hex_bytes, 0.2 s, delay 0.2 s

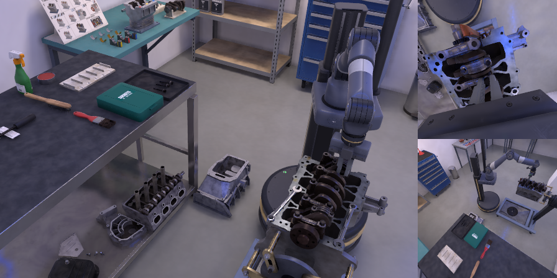R 441 849 988, 0 100 0, 87 0 -49, 14. Base. Camera 1864, 1 60 80, 100 -2 0

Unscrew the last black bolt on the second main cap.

8008008007FF80270FFFF800800800
